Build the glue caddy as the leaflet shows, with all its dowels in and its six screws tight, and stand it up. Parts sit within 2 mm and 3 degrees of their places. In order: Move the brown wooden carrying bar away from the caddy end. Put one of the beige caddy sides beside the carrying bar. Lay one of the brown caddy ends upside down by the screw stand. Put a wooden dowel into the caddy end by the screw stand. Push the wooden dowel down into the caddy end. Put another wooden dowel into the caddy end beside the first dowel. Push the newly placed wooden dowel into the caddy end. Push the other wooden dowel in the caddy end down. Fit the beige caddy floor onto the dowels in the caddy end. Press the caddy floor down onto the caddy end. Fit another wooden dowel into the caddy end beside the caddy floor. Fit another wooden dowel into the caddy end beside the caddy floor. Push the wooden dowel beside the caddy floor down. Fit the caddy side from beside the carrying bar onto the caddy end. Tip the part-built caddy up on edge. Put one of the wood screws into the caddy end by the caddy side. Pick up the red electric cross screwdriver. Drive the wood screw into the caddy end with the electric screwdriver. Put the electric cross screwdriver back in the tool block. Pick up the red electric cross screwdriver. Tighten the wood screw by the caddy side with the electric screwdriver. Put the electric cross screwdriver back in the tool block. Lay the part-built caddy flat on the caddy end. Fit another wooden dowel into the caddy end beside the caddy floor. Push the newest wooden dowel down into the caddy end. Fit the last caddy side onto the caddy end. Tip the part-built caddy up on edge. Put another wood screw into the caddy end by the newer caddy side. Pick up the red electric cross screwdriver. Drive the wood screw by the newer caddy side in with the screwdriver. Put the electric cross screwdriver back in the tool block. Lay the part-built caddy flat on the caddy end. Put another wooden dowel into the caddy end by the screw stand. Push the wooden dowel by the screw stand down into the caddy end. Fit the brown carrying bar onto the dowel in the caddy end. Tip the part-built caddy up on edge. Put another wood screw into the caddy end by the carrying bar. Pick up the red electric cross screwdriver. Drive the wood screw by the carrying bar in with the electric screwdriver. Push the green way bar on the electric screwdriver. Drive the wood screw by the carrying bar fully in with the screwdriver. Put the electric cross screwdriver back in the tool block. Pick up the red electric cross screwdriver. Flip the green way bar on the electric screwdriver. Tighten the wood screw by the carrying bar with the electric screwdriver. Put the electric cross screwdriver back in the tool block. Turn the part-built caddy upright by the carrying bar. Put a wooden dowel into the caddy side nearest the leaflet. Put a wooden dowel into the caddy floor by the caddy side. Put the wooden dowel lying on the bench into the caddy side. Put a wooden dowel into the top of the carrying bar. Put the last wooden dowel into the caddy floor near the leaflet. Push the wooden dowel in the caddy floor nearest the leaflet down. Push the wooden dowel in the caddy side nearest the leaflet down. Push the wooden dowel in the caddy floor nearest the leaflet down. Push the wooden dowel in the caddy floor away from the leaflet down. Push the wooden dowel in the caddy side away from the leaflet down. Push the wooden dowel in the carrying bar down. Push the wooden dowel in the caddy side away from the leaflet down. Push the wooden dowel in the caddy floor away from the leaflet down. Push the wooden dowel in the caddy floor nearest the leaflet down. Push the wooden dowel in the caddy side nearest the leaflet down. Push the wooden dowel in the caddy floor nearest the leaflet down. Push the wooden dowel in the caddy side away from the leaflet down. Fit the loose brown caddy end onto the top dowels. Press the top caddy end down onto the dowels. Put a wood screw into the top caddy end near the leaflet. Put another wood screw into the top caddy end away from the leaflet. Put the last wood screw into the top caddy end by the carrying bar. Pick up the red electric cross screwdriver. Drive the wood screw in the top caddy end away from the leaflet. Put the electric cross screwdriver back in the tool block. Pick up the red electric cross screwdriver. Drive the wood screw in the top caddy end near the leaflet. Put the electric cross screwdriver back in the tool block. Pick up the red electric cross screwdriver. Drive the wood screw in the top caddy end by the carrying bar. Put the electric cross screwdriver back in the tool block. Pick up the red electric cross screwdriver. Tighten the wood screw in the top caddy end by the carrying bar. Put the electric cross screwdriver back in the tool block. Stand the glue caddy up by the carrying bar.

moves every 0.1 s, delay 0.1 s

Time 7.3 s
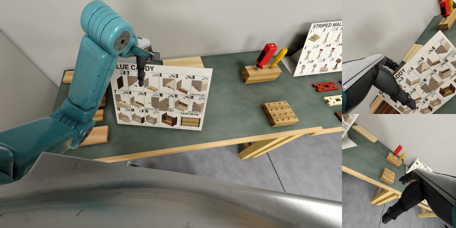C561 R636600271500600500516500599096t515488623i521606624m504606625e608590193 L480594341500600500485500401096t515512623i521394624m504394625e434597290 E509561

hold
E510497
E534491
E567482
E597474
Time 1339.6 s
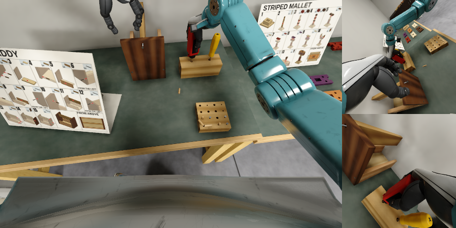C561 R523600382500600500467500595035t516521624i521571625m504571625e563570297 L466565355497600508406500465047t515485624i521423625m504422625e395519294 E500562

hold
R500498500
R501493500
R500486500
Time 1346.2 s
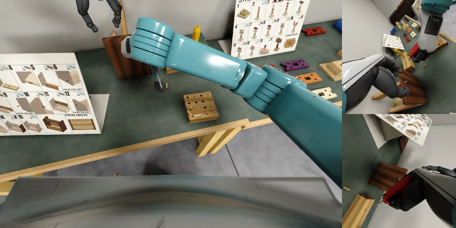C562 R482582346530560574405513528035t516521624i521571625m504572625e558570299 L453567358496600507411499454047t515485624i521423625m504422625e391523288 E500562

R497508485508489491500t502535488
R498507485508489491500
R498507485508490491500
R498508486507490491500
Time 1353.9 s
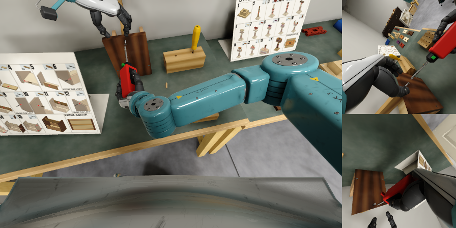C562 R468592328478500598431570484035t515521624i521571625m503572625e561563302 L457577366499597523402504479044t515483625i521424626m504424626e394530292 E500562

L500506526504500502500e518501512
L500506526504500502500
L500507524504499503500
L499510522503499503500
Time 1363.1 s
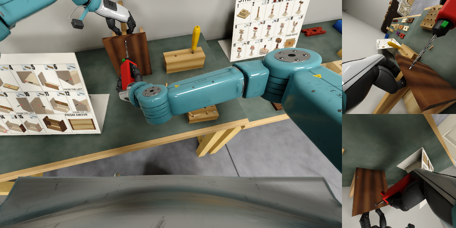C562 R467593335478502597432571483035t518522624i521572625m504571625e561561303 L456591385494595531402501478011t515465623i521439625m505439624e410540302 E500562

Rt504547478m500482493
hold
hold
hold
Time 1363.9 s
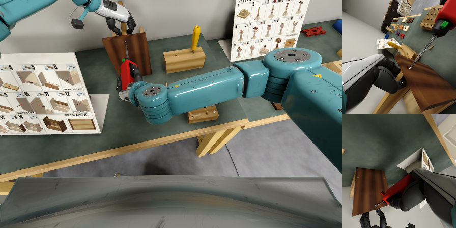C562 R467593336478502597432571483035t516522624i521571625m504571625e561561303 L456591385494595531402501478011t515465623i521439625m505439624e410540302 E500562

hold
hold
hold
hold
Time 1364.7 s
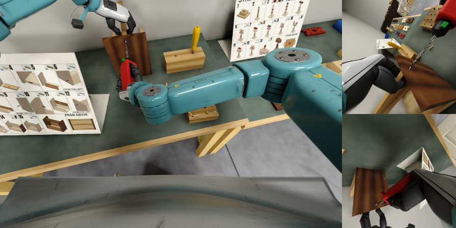C562 R467593336478502597432571483035t516522624i521571625m504571625e561561303 L456591385494595531402501478011t515465623i521439625m505439624e410540302 E500562

hold
L496506499
R499499508
hold
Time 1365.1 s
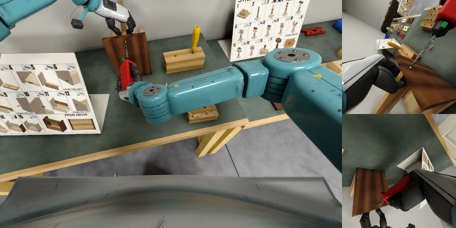C562 R466593336478502597432571483035t516522624i521571625m504572625e561561304 L456591385494595531402501478011t515465623i521439625m505438624e410540302 E500562

hold
hold
hold
hold
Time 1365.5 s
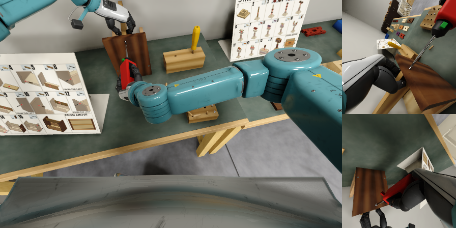C562 R466593336478503597432571482035t516522624i521571625m504572625e560561304 L456591385494595531402501478011t515465623i520439625m505438624e410540302 E500562

hold
Lt507461478m500515493
hold
R500500507
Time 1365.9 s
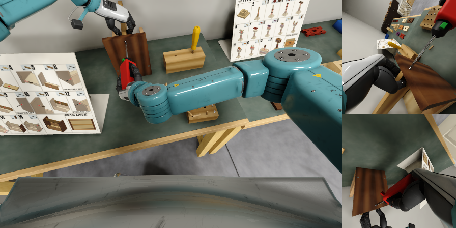C562 R466593336478502597432571483035t516522624i521571625m504572625e560561303 L456591385494595531402501478011t515465623i520439625m505438624e410540302 E500562

hold
hold
hold
Rt505547479
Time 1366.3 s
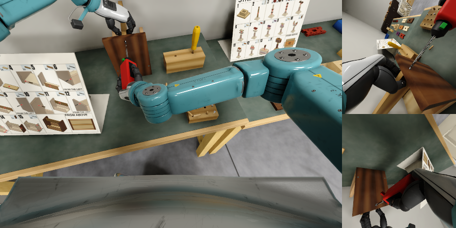C562 R466593336478502597432571483035t516522624i521571625m504572625e561561303 L456591385494595531402501478011t515465623i520439625m505438624e410540302 E500562

hold
hold
hold
hold
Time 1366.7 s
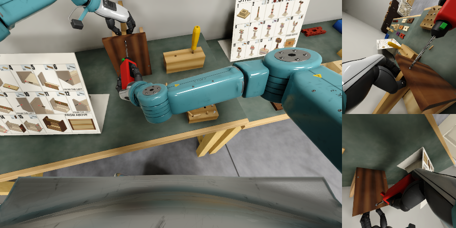C562 R467593336478502597432571483035t515522624i521571625m504572625e561561303 L456591385494595531402501478011t515465623i520439625m505438624e410540302 E500562

hold
hold
hold
hold
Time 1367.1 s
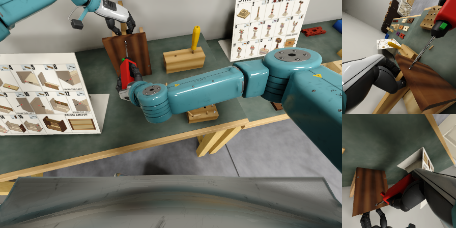C562 R467593336478502597432571483035t515522624i521571625m504572625e561561303 L456591385494595531402501478011t515465623i520439625m505438624e410540302 E500562

hold
hold
hold
hold
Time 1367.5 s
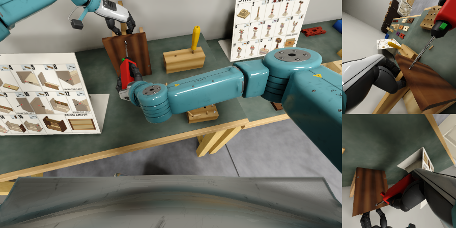C562 R467593336478502597432571483035t515522624i521571625m504572625e561561303 L456591385494595531402501478011t515465623i520439625m505438624e410540302 E500562

hold
hold
hold
hold
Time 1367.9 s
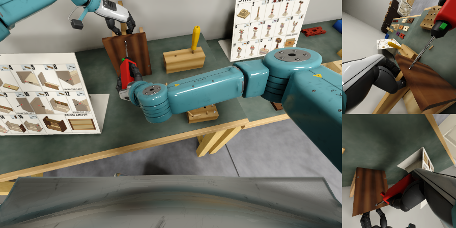C562 R467593336478502597432571483035t515522624i521571625m504572625e561561303 L456591385494595531402501478011t515465623i520439625m505438624e410540302 E500562

hold
hold
hold
hold
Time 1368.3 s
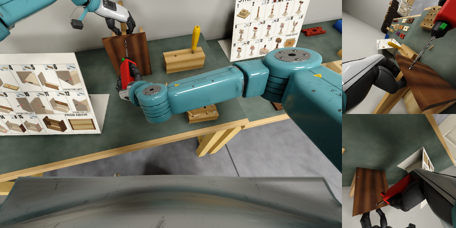C562 R467593336478502597432571483035t515522624i521571625m504572625e561561303 L456591385494595531402501478011t515465623i520439625m505438624e410540302 E500562

L497505499
R499499505
R499500504
L496505499
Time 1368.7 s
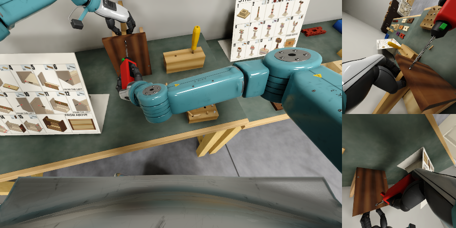C562 R467593336478502597432571483035t515522624i521571625m504572625e561561303 L456591385494595531402501478011t515465623i520439625m505438624e410540302 E500562

R499500504
hold
hold
hold
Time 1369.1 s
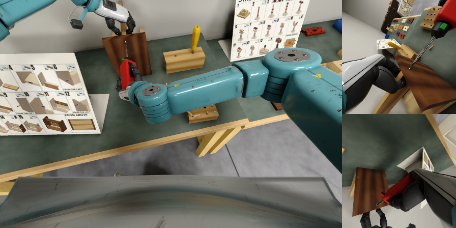C562 R466593336478502597432571483035t515522624i521571625m504572625e561561303 L456591385494595531402501478011t515465623i520439625m505438624e410540302 E500562

hold
Rt508547479
L496505499500500499500
L495505499
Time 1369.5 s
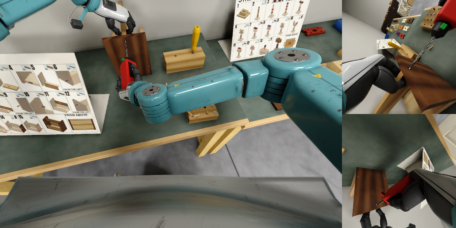C562 R466593336478502597432571483035t515522624i521571625m504572625e560561303 L456591385495595531402501478011t515465623i520439625m505438624e409540302 E500562

L495505499499500499500
hold
hold
Lt508461479i499532483
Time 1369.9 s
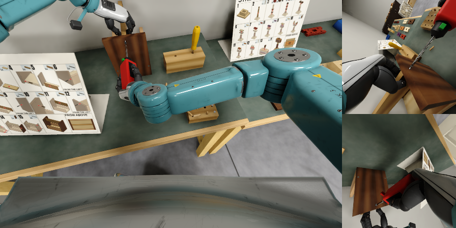C562 R466593336478502597432571483035t516522624i521571625m504572625e560561303 L455591385496595531402503479011t516465623i521439625m505438624e409541301 E500562

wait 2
L495505499
L494505499
L493506499
hold
R499500504 L494506499
hold
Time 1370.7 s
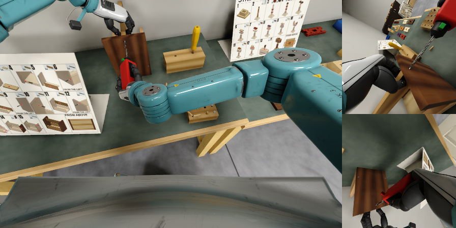C562 R466593336478502597432571483035t516522624i521571625m504572625e560561303 L455591385497595531402503479011t516465623i521439625m505438624e409541301 E500562

hold
L494506499
L494507499500499500500
L494507499
L493507499499500500500
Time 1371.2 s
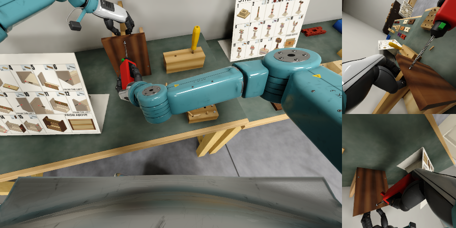C562 R466593336478502597432571482035t516522624i521571625m504572625e560561303 L455591385497595532402504478011t516465623i521439625m505438624e408541301 E500562

hold
hold
hold
L495507500499499499500
L494507500500499498500t507462479i498532483m499516492
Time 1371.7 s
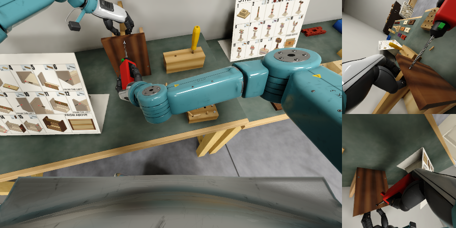C562 R466593336477503597432571482035t516522624i521571625m504572625e560561303 L455591385498595532402505479011t516465623i521439625m505438624e408541301 E500562

Rt505546479 L495506500500500497500
L495506500500500497500
L495506500500499497500m502514493
L496506500500499497500
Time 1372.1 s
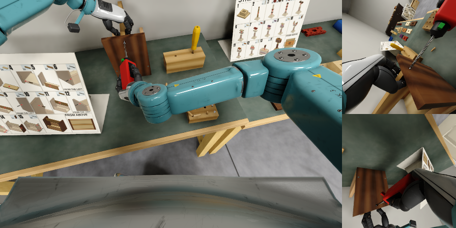C562 R466593336477503597432571482035t515522624i521571625m504572625e561561303 L455591385503595533403510479011t515465623i522439625m502438624e407543300 E500562

L496506500500500498500
L497506500500500499500
hold
L497506500
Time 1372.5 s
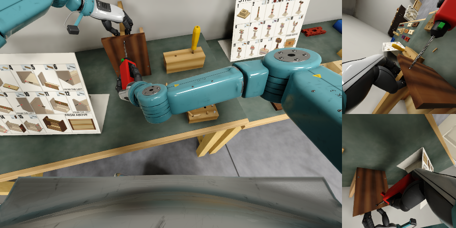C562 R466593336477503597432571482035t515522624i521571625m504572625e561561303 L454591385505594533403513479011t516465623i522439625m504438624e406544300 E500562

hold
hold
R500499505
R500499506
hold
R499500507
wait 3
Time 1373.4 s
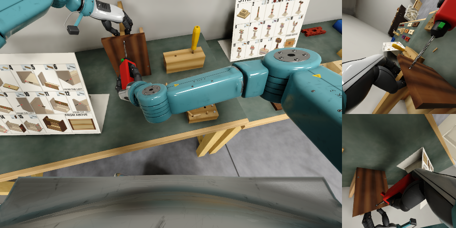C562 R466593336477503597432571482035t515522624i521571625m504572625e560561304 L454591385505594533403513479011t516465623i522439625m504438624e406544300 E500562

R500499507t507546479m500480492
Lm501515492
hold
hold
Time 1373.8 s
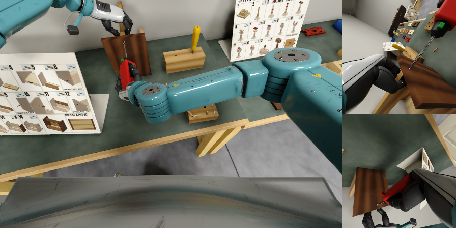C562 R466593336477503597432571482035t516522624i521571625m502572625e560561304 L454591385506594533403513479011t516465623i522439625m504438624e406544300 E500562

Rm501482493
hold
hold
hold
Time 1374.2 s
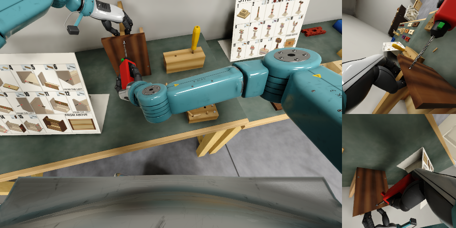C562 R466593336477503597432571482035t516522624i520571625m502572625e560561304 L454591385505594533403513479011t516465623i522439625m504438624e406544300 E500562

hold
hold
hold
hold
